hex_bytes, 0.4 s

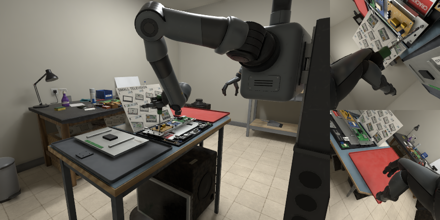R 505 185 1373, 0 100 0, -98 0 22, 63, tips 16 7 123, 27 86 125, 6 86 125, -16 86 121. L -97 183 911, -97 23 4, -9 -23 -97, 28, tips 16 6 124, 24 -38 69, 6 -39 65, -13 -38 59. Base. Camera 370, 0 22 98, 100 1 0

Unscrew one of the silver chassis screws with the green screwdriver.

8008008008008008005AA8008008008008008008008008008008008007FB7E180186F7F081CB2A800800800800800800800800800800800800800800800
